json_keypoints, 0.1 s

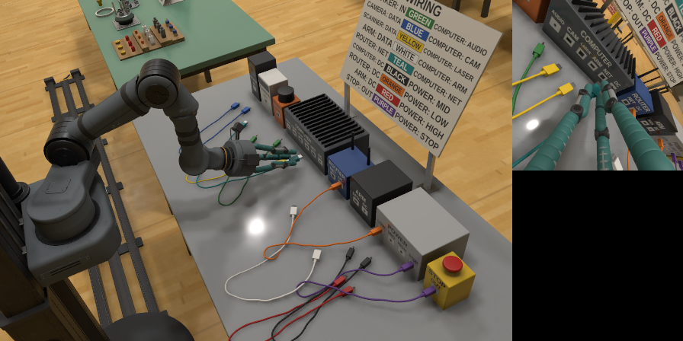R 666 37 59, 91 1 -42, 42 0 91, 21. Base. Camera 241 -908 963, 23 70 -67, 90 -42 -12
{"arm": {"points": [556.8, 36.0, 109.9, 656.8, 37.4, 40.4, 674.3, 37.5, 77.9]}, "base": [0.0, 0.0, 0.000]}

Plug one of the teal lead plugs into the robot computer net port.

{"arm": {"points": [570.1, 33.8, 103.8, 672.7, 34.9, 39.9, 684.9, 35.1, 65.9]}, "base": [0.0, -0.1, 0.000]}
